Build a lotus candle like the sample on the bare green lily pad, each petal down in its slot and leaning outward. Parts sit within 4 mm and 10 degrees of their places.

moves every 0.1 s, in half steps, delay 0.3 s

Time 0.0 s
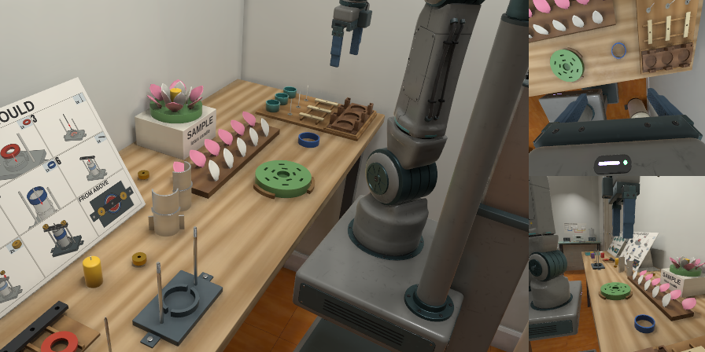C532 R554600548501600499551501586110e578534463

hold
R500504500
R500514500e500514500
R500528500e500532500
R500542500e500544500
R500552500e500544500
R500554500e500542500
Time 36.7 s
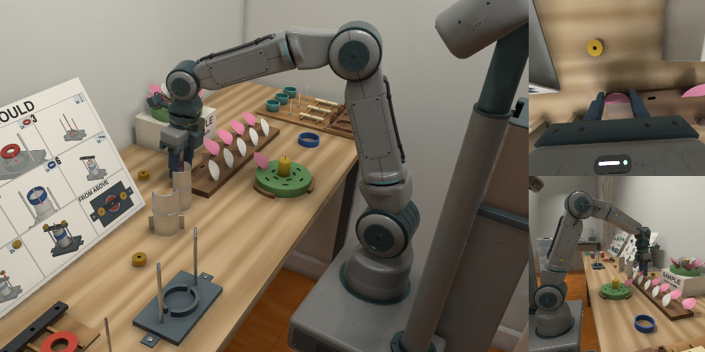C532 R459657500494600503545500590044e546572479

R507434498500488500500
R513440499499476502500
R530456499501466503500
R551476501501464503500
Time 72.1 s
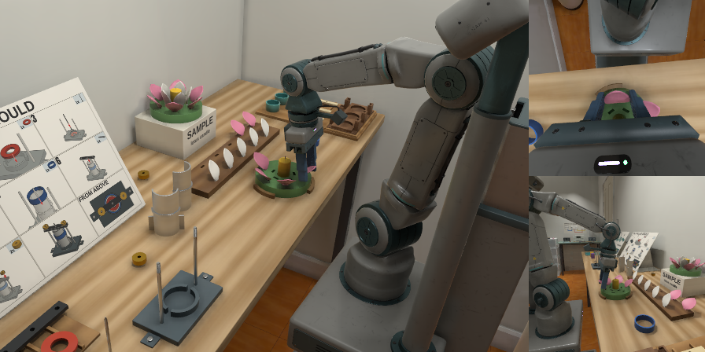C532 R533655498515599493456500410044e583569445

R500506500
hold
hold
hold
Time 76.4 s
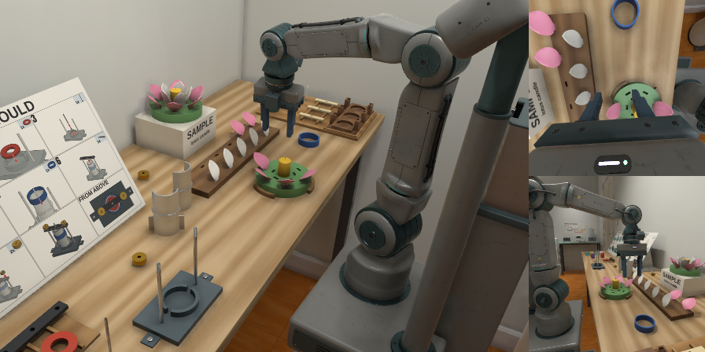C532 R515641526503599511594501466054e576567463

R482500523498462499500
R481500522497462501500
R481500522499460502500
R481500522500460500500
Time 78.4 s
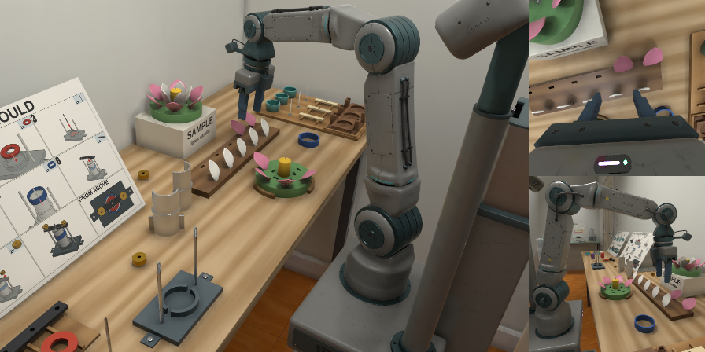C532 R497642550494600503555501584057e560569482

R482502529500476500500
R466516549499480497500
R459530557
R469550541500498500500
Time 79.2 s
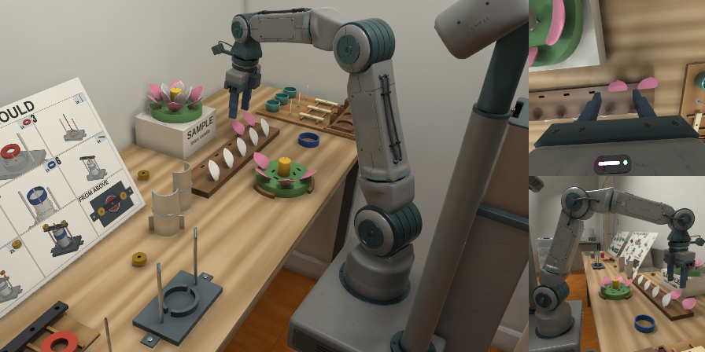C532 R490649561494600502544501590057e551574493

R501516498
R500508500
R500506500
hold
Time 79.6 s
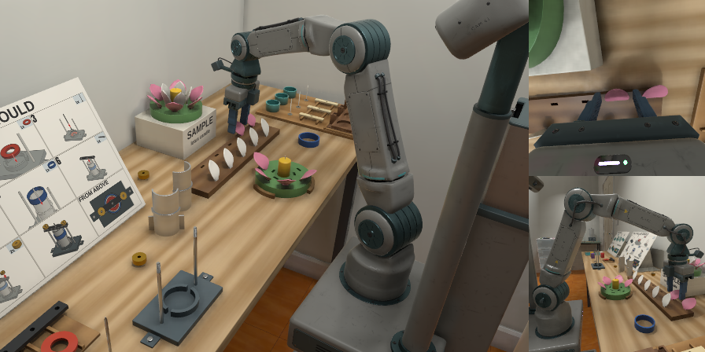C532 R490658561494600502544501590057e550575494

R500502500
hold
hold
hold
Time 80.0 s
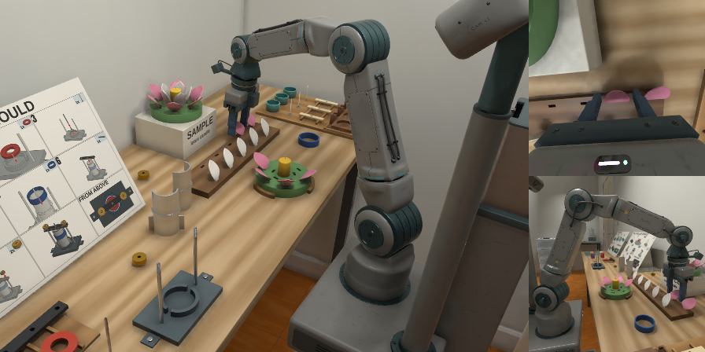C532 R490659561494600503544501590057e550575495

R500500500500500500496
hold
R501500498500500500496
hold
R500500500500500500496
hold
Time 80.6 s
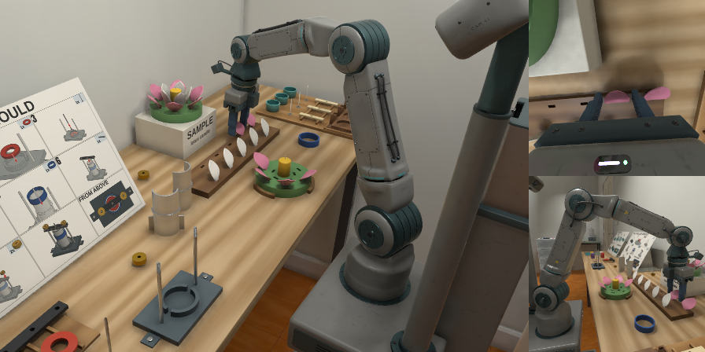C532 R490659561494600503544501590049e550575495

R500500500500500500496
hold
R500500500500500500496
hold
hold
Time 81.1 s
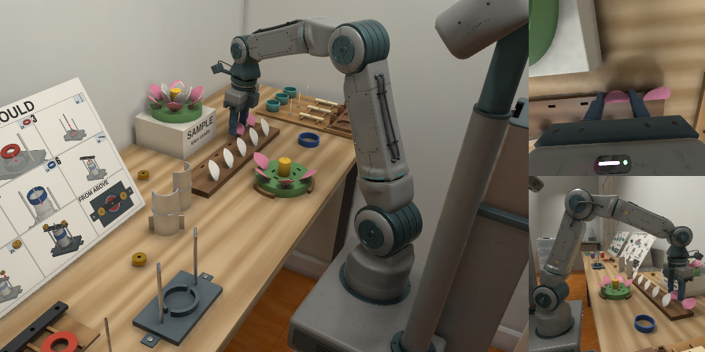C532 R490659561494600503544501590044e550575495

hold
R500492500
R500482500
R500470500
R499460502
R499446502
R503436497
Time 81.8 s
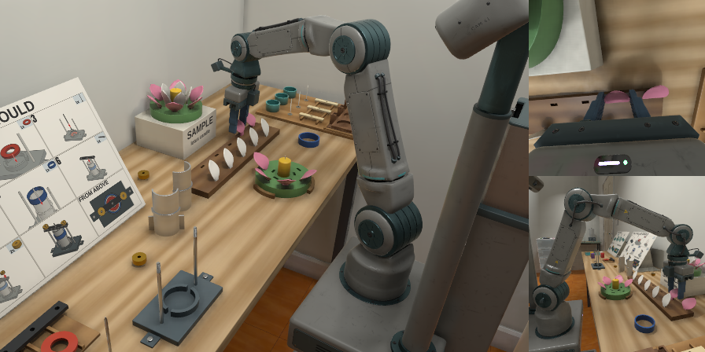C532 R490656561494600503544501590044e550575494

R515432484
R528438472500502500500
R539460460500510500500
R542484454500518500500
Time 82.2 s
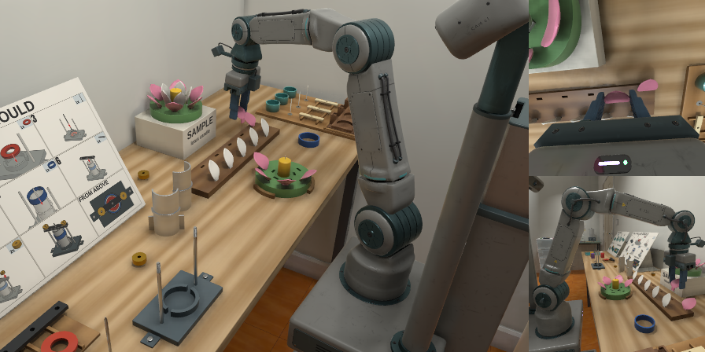C532 R491643560494600503544501590044e552573491

R536498458500528500500
R529500469500536500500
R525502473499540502500
R525500475501540503500
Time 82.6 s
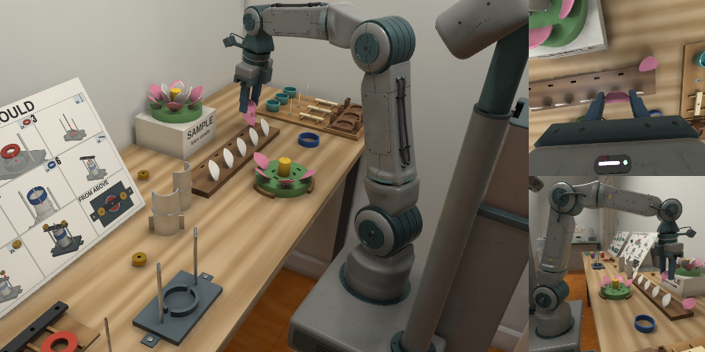C532 R498638551493600504555500584044e560569482

R525498473502538501500
R525498473502538501500
R524498473500540500500
R525498475500540500500
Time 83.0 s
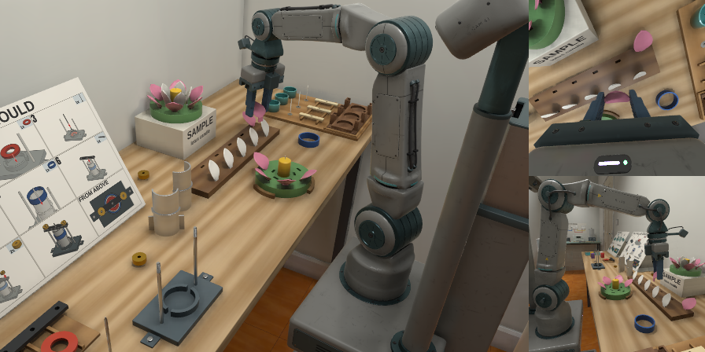C532 R504638546494600506576501565044e566568476

R525500475502538501500
R525500473502538501500
R526500472502540501500
R528500472502540501500
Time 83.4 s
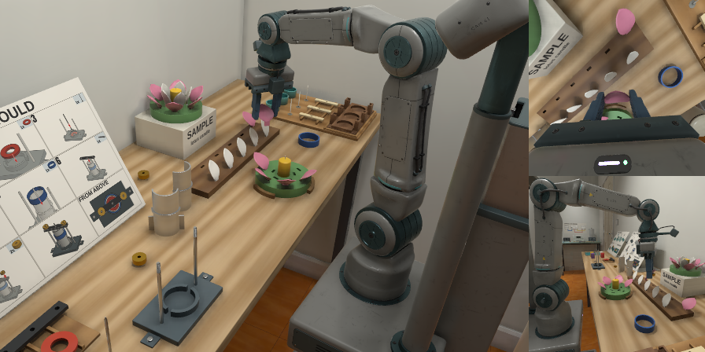C532 R509638540495599509591501541044e571567470

R528500472502540501500
R526500472501538498500
R525500473501538498500
R528500472502540501500
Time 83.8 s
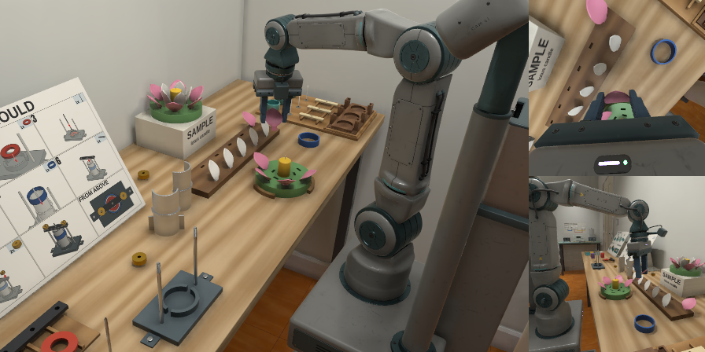C532 R514638534497599512599501514044e576567464

R526500472502540501500
R524500471503540499500
R525500473501538498500
R525500473501538498500
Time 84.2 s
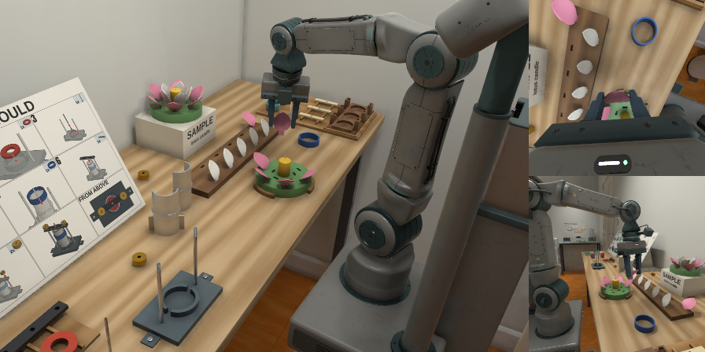C532 R520638528501599513599501485044e580567459

R526500472501540498500
R524500471503540499500
R527498470503540499500
R526496472501540498500
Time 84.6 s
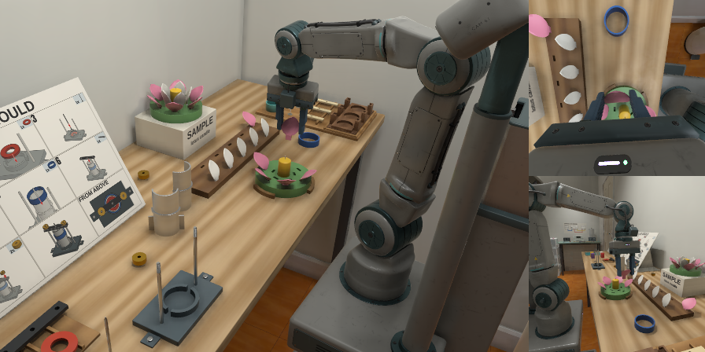C532 R525638522506599513591500458044e583568454

R525502473501538498500e505504472
R522510476501538498500
R518520481501538498500
R511528489500534500500
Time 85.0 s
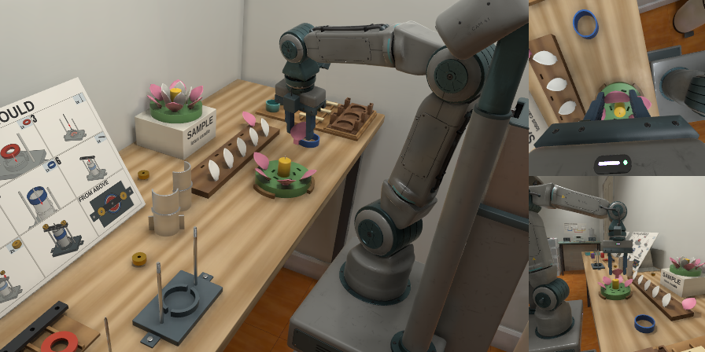C532 R530638516510599512576500435044e586569449

R507538494500526500500
R503544499500516500500
R502546501
R499542502
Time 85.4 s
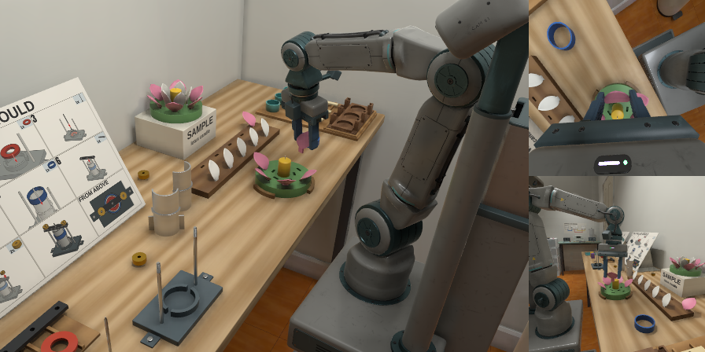C532 R532644513513599510558500419044e585569447

R500530500
R500516500
R500506500
R500504500
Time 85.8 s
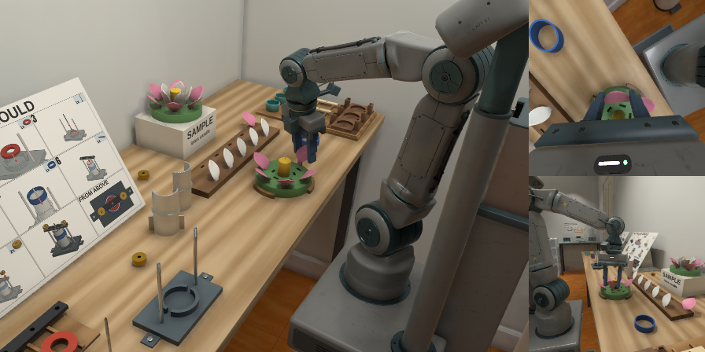C532 R532652513514599509556500417044e583568449

hold
R500502500
hold
hold
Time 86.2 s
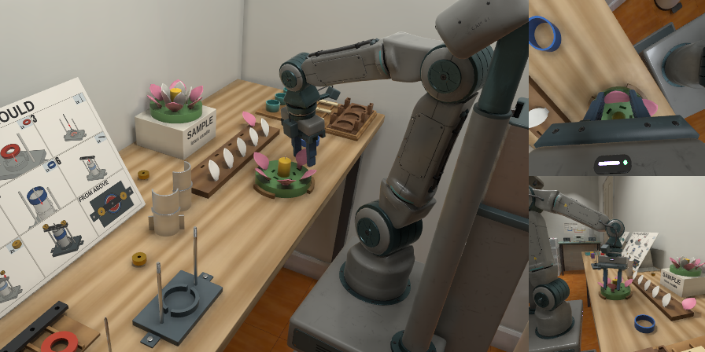C532 R532653513514599509556500417044e583568449

hold
hold
hold
hold
R499500502
hold
R499502502
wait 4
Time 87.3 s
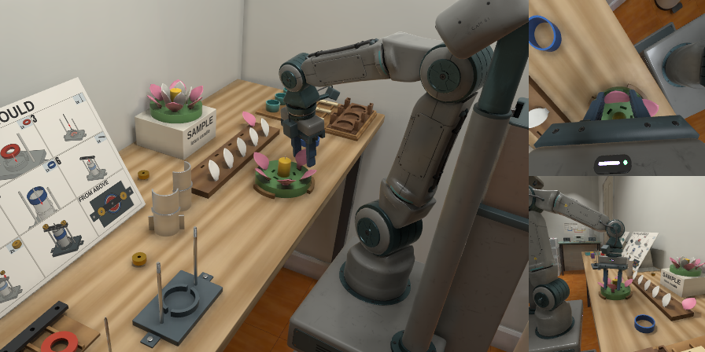C532 R532654513514599509556500417044e582568450

R499500502
hold
R499502502
R500506500
R500508500
R500508500
R500508500
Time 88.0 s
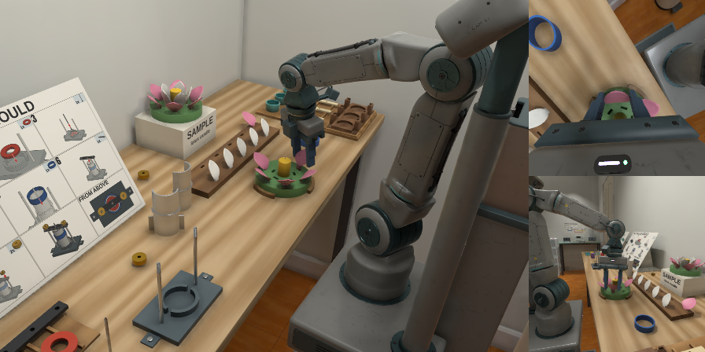C532 R532654513514599509556500417044e582568450

R500508500
R500506500
R500504500
hold
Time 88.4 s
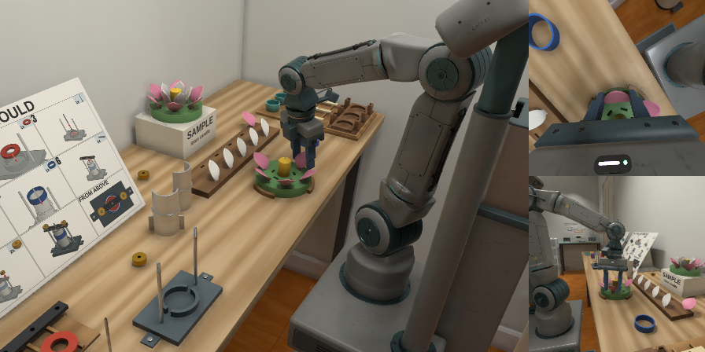C532 R532656513514599509556500417044e582568450

hold
hold
R500500500502500501515
R500500500502500501507
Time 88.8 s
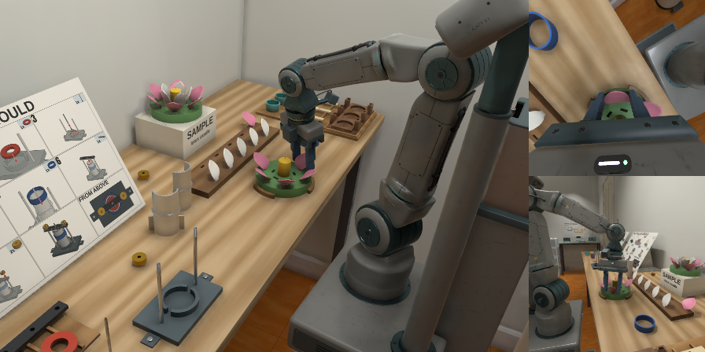C532 R532656513514599509556500417044e582568451

hold
hold
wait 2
R500492500
R500482500
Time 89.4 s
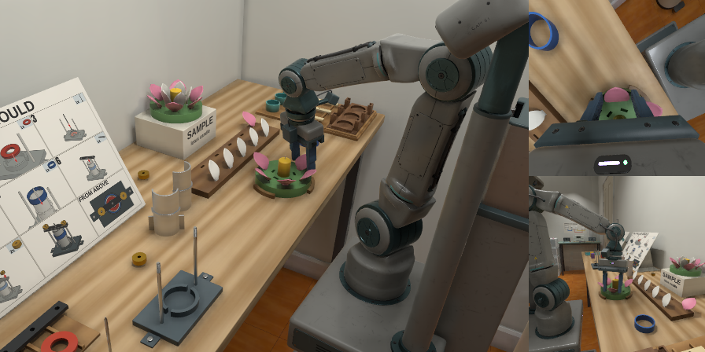C532 R532656513513599510556501417051e582568450

R500468500
R499458502
R499450502498496499500
R499450504498488499500
R496460511500476500500
